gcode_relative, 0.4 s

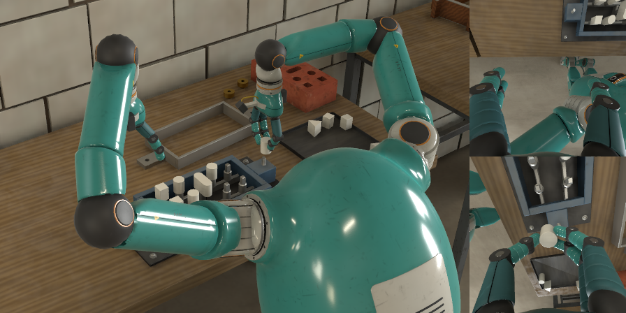R 395 -77 996, 0 -1 -100, 100 -8 0, 17, tips 0 -18 144, 12 17 146, -12 15 146. L 244 366 1185, 0 0 -100, 0 -100 0, 126, tips 0 75 145, 12 -74 147, -12 -74 147. Base. Camera -869 859 2059, 68 -45 -58, -54 -84 2

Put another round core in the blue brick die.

T1 G91 G1 X-8.6 Y81.5 Z-1.7 A0.0 B-0.4 C7.0 S2.4
